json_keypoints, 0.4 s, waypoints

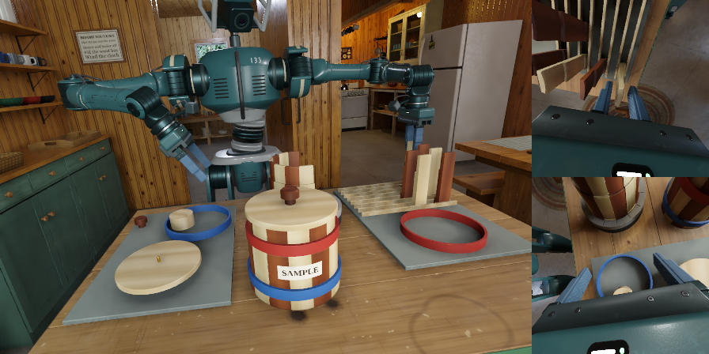R 441 -118 171, 0 55 -84, 100 1 0, 110. L 323 516 142, 0 0 -100, -100 -1 0, 28. Base. Camera 1155 -17 372, -95 7 -32, 10 99 -8
{"right": {"points": [442.0, -183.8, 271.6, 376.4, -118.7, 171.2, 506.4, -117.9, 170.9]}, "left": {"points": [322.7, 516.2, 261.6, 299.3, 516.0, 141.5, 347.3, 516.4, 141.7]}, "base": [0.0, 0.0, 0.000]}

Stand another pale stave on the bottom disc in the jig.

{"right": {"points": [442.0, -183.9, 271.5, 376.4, -118.8, 171.0, 506.4, -118.0, 170.8]}, "left": {"points": [322.5, 516.0, 257.9, 299.1, 515.8, 137.8, 347.1, 516.4, 138.0]}, "base": [0.0, -0.2, 0.000]}
